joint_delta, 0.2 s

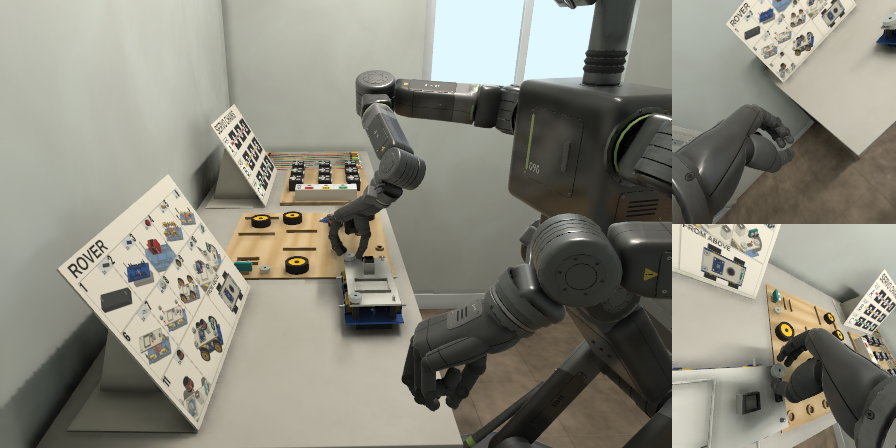R joints 96 31 -113 121 56 -96 134, 415 -149 90, 0 0 -100, 75 -66 0, 27, tips 16 26 124, 24 68 125, 6 68 125, -10 42 58, -22 41 52. L joints 117 85 -121 111 90 -47 0, 429 383 151, 0 0 -100, -91 42 0, 5, tips 15 -37 124, 24 -56 125, 6 -57 125, -10 -40 66, -22 -39 60. Torso joints 337. Base. Camera 641 809 551, -18 -91 -38, -98 20 0

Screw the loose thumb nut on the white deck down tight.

R547601436572374708233504t500498500i500502500m500503500r500499506l500499505 L500500500500499500501501t500501500i500500500m499501500r500500500l500500500 B500500500
